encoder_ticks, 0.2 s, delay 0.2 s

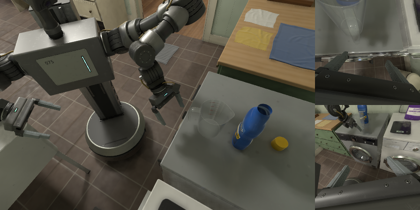R joints 92 40 -52 135 -66 5 -63, 428 -54 204, 23 79 -56, 97 -24 4, 110. L joints 141 47 -132 137 -77 -8 20, 470 394 90, 45 26 -86, 50 -87 0, 110. Torso joints 585. Camera 834 267 721, -56 10 -82, 28 96 -7
3090,2500,1459,3582,1299,2102,1333,110,3651,2584,541,3606,1177,1954,2279,110,585

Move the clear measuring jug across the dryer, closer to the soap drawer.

3089,2501,1459,3582,1300,2101,1332,110,3631,2536,518,3578,1143,1946,2408,74,585
